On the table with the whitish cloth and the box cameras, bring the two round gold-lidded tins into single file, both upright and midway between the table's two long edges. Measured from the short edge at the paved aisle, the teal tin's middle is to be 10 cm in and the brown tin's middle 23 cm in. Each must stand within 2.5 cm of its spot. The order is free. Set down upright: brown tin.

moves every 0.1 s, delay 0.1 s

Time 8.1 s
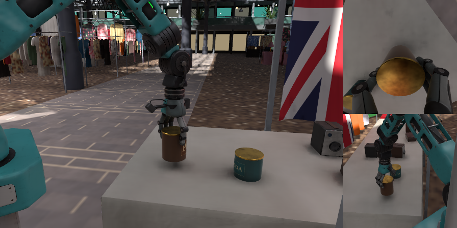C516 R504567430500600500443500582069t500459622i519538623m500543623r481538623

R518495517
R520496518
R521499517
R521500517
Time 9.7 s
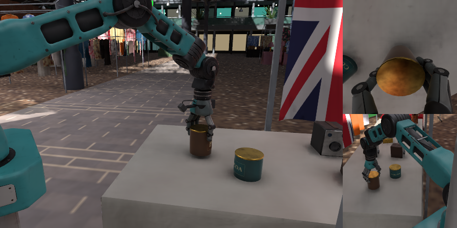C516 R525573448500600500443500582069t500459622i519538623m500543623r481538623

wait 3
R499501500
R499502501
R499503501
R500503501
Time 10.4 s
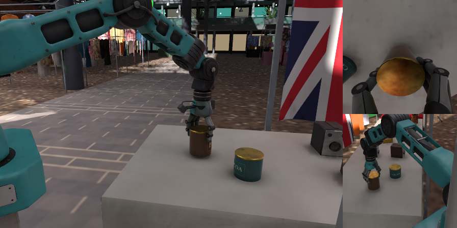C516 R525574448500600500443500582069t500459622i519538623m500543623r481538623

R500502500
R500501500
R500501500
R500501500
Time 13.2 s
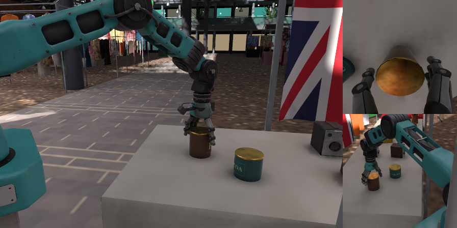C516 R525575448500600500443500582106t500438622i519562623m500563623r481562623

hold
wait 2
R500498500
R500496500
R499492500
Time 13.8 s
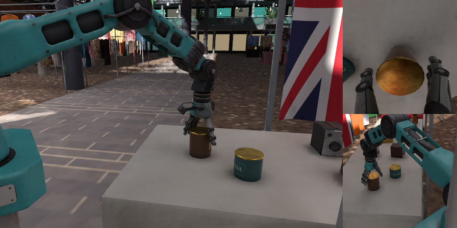C516 R525575448500600500443500582106t500436622i519563623m500563623r481563623

R499488500
R500484500
R501481499
R503478497
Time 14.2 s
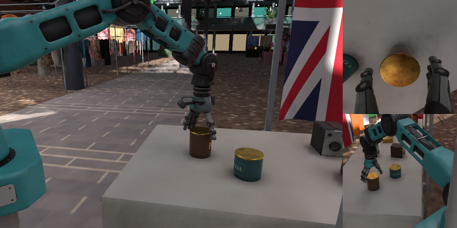C516 R525568448500600500443500582106t500436622i519563623m500563623r481563623

R505477495
R509478490
R513480486
R517483480
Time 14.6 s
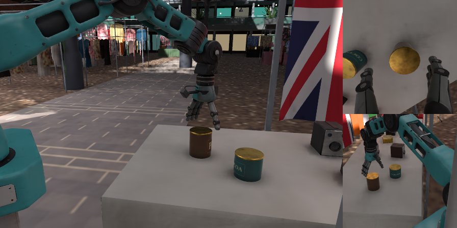C516 R528559444500600500443500582106t500436622i519563623m500563623r481563623

R518488478
R520493476
R521496475
R523498473
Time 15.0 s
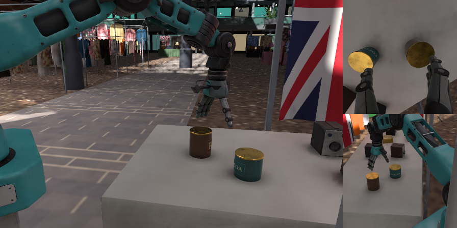C516 R536555435500600500443500582106t500436622i519563623m500563623r481563623

R523500473
R522502475
R521503475
R520506476
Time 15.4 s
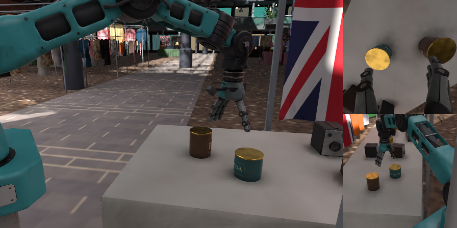C516 R547556422500600500443500582106t500436622i519563623m500563623r481563623

R519507478
R518510480
R515512483
R511515487
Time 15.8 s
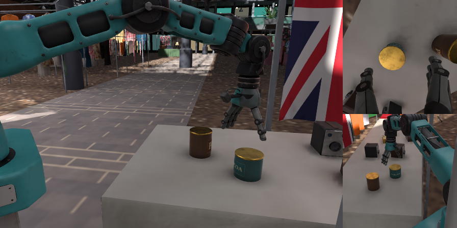C516 R553560415500600500443500582106t500436622i519563623m500563623r481563623

R508516491
R505515495
R503513498
R501509499
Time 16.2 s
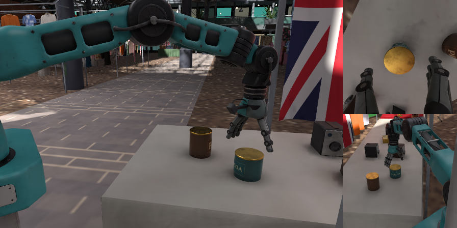C516 R556566413500600500443500582106t500436622i519563623m500563623r481563623

R500507500
hold
R500501500
hold
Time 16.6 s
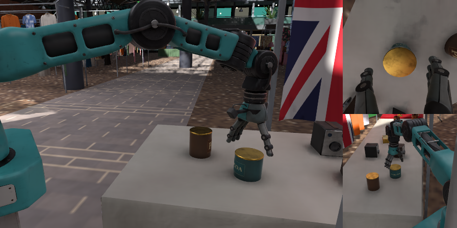C516 R556568413500600500443500582106t500436622i519563623m500563623r481563623

hold
R500502500
R500506500
R500510500
R500513500
R500516500
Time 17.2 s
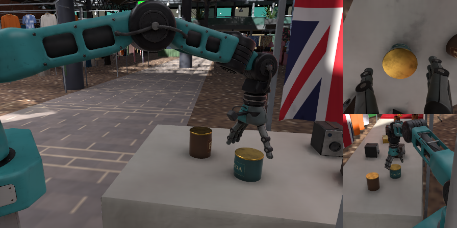C516 R556571413500600500443500582106t500436622i519563623m500563623r481563623

R500518499
R500517499
R500515500
R500512500
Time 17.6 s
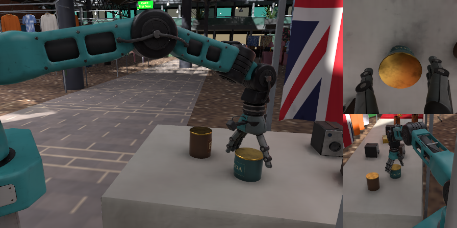C516 R556577412500600500443500582106t500436622i519563623m500563623r481563623

R500507500
R500503500
R500502500
Rt500502500i500498500m500498500r500498500
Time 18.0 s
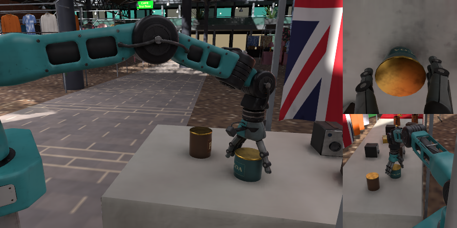C516 R556580412500600500443500582106t500436622i519563623m500563623r481563623

Rt500505500i500495500m500495500r500495500
hold
Rt500504500i500496500m500496500r500496500
Rt500504500i500496500m500496500r500496500
Ri500496500m500496500
Rt500503500i500496500m500496500r500497500
Rt500503499i500496499m500496499r500497499
Ri500496499m500497499r500497499
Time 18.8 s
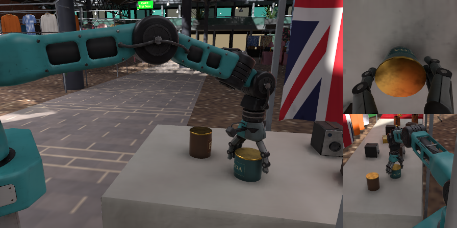C516 R556580412500600500443500582090t500446622i519550623m500550623r481552623

Rt500503500i500496500m500496500r500497500
Rt500503500i500495500m500495500r500495500
Rt500504500i500494500m500495500r500495500
Rt500504500m500495500
Rt500504500i500495500m500495500r500495500
Rt500503500i500494500m500495500r500495500
Rt500503500i500494500m500500501r500495500
Rt500504500i500494500m500501500r500495500
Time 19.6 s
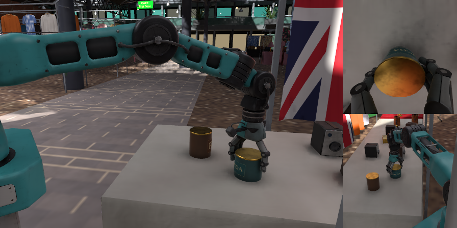C516 R556580412500600500443500582077t500451622i519541623m500543623r481544623

Rt500505500i500495500r500495500
Rt500505500i500495500r500495500
Rt500499500i500499500r500495500
Rt500502500m500499500r500499500
Rt500511500i500495500m500495500r500496500
Rt500520500i500491500m500491501r500492500
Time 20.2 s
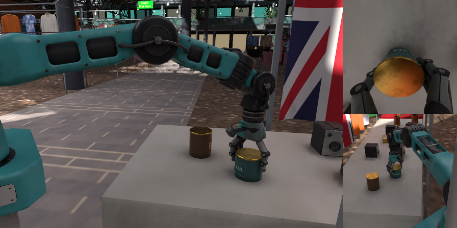C516 R556580412500600500443500582076t500453622i519538623m500544623r481539623

Rt500525498i500487499m500489500r500489499
Rm500489500r500488499
Rt500524498i500485499m500487500r500486499
Rt500523498
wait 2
R500498500
R500497500
R499494500
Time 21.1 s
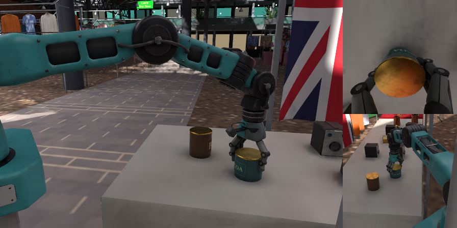C516 R556580412500600500443500582072t500456622i519538623m500543623r481539623

R497492499
R493489499
R490488499
R486488499
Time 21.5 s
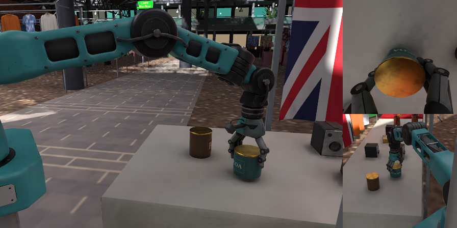C516 R553576412500600500443500582072t500456622i519538623m500543623r481539623

R483490499
R479491500
R477492500
R474492501
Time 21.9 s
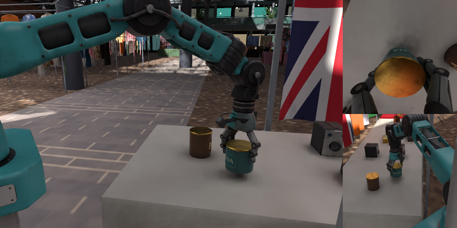C516 R545572412500600500443500582072t500456622i519538623m500543623r481539623

R473494503
R471495505
R470495506
R470495508
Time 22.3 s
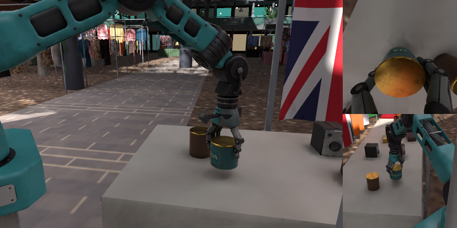C516 R533570413500600500443500582072t500456622i519538623m500543623r481539623

R469497509
R469498511
R469498513
R470498515
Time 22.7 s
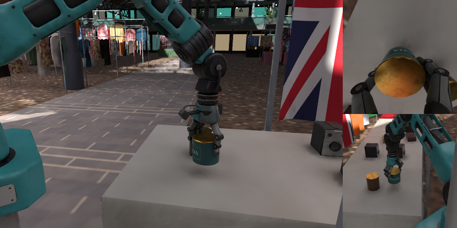C516 R521569417500600500443500582072t500456622i519538623m500543623r481539623

R470498517
R471499519
R473500521
R475500523
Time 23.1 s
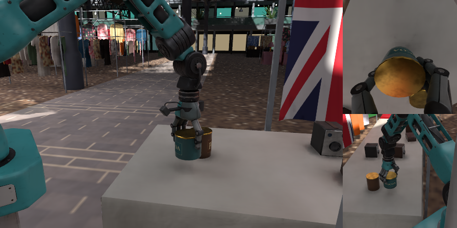C516 R509569424500600500443500582072t500456622i519538623m500543623r481539623

R477500524
R479500525
R482502525
R485503526
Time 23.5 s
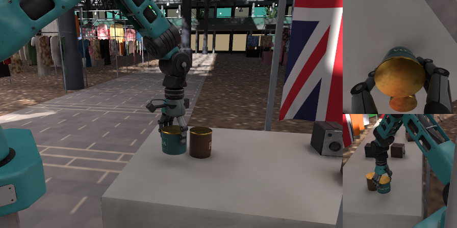C516 R498569436500600500443500582072t500456622i519538623m500543623r481539623

R488504526
R490505525
R492506523
R494507521
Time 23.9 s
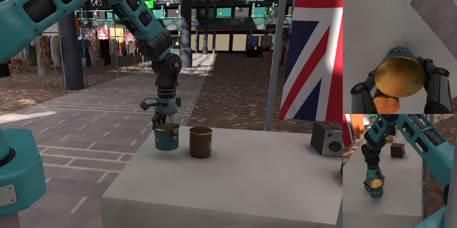C516 R494572446500600500443500582072t500456622i519538623m500543623r481539623

R497508519
R498509516
R499509512
R499510508
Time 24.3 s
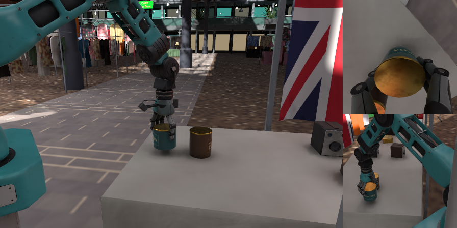C516 R493575453500600500443500582072t500456622i519538623m500543623r481539623

R501509505
R501507502
R500504501
R500501500
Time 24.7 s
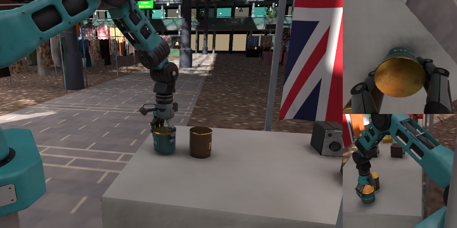C516 R493578455500600500443500582072t500456622i519538623m500543623r481539623

hold
hold
R500500500
R500502500
R500503500
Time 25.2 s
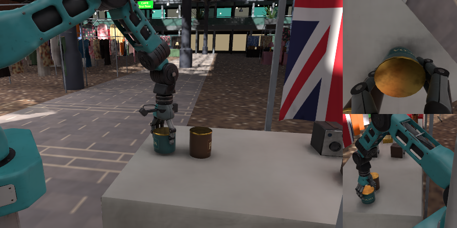C516 R493579455500600500443500582072t500456622i519538623m500543623r481539623

R500503500
R500502500
R500502500
hold
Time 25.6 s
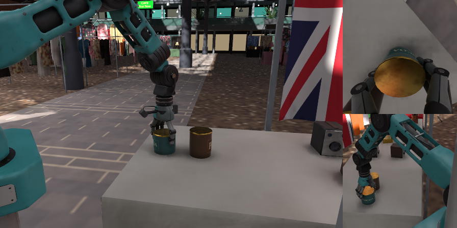C516 R493580455500600500443500582072t500456622i519538623m500543623r481539623

R500502500
hold
R500501500
R500500500
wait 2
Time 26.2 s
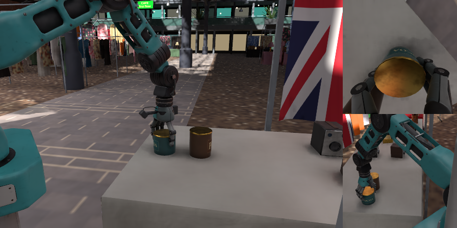C516 R493580455500600500443500582074t500455622i519539623m500544623r481540623

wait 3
Rt500513500i500492500m500493500r500493500
Rt500501500i500499500m500499500r500499500
Rt500499500i500501500m500501500r500501500
hold
Rt500499500i500501500m500501500r500501500
Ri500501500m500501500r500501500
Rt500496500i500505500m500505500r500505500
Rt500493500i500510500m500508500r500510500
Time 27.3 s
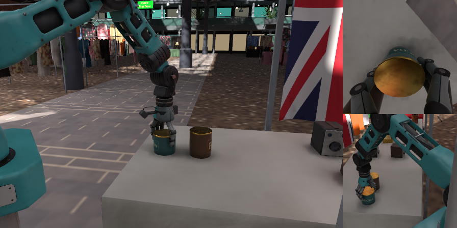C516 R493580455500600500443500582080t500452622i519542623m500547623r481543623

Rt500490500i500513500m500511500r500512500
Rt500490500i500513500m500510500r500512500
Rt500491500i500510500m500511500r500510500
Rt500491500i500510500r500510500
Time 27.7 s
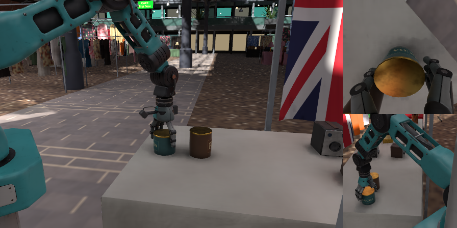C516 R493580455500600500443500582102t500442622i519556623m500559623r481556623

Ri500507500r500507500
hold
hold
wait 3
R500498500
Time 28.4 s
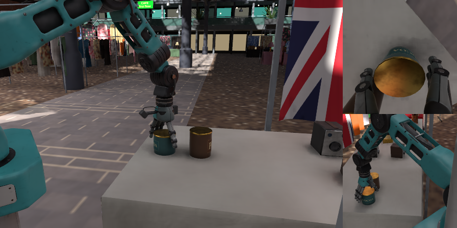C516 R493580455500600500443500582106t500436622i519563623m500563623r481563623

R500495500
R500490500
R500485500
R500481500
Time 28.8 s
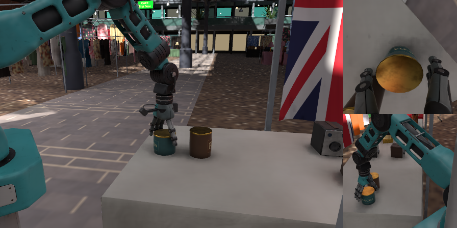C516 R493576455500600500443500582106t500436622i519563623m500563623r481563623

R500478499
R499475499
R499471498
R497469496
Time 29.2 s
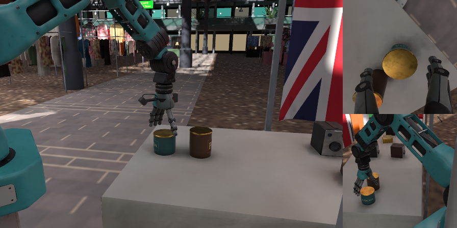C516 R493564454500600500443500582106t500436622i519563623m500563623r481563623

R496468494
R494468492
R492469489
R490472486
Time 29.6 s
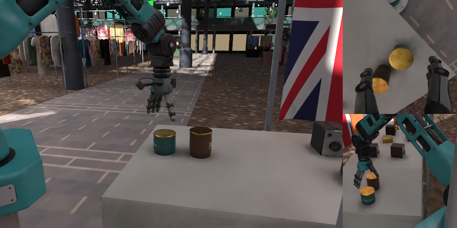C516 R490553451500600500443500582106t500436622i519563623m500563623r481563623

R488474484
R487477483
R487480483
R488483483
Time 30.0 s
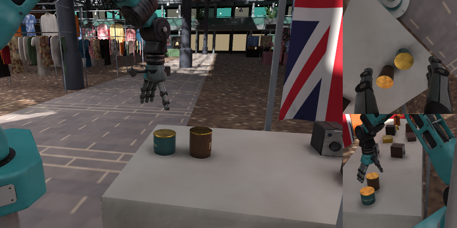C516 R485543444500600500443500582106t500436622i519563623m500563623r481563623

R489486484
R490489486
R491492488
R494494491
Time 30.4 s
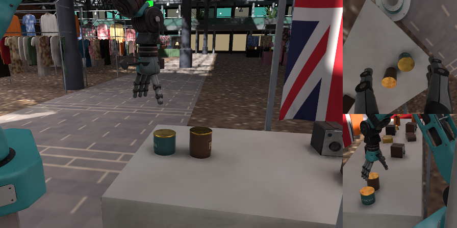C516 R481538438500600500443500582106t500436622i519563623m500563623r481563623

R496496495
R498499498
hold
hold
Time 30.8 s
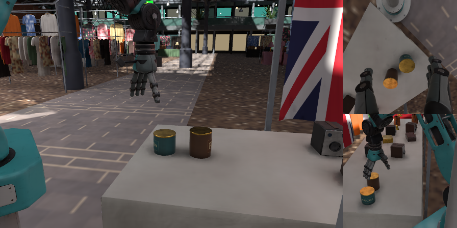C516 R480537436500600500443500582106t500436622i519563623m500563623r481563623

hold
hold
hold
hold
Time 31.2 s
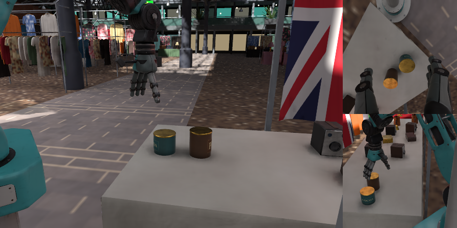C516 R480537436500600500443500582106t500436622i519563623m500563623r481563623

hold
hold
hold
hold
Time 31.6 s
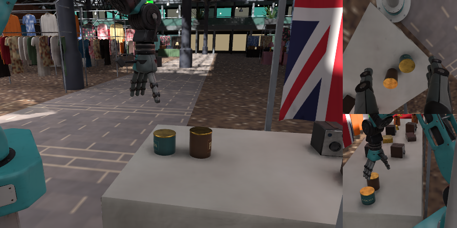C516 R480537436500600500443500582106t500436622i519563623m500563623r481563623

done
